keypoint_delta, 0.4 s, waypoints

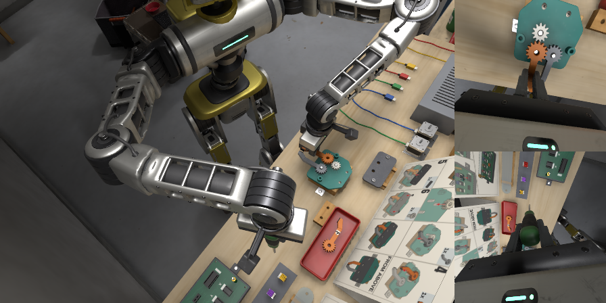R 0 606 151, 0 100 0, -96 0 26, 29. L 141 812 447, 1 100 0, -63 0 -77, 11. Base. Camera 881, -13 86 49, 99 15 0

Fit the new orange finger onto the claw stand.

R501500500471500508527500493 L501513500505500509491500493 B500500500
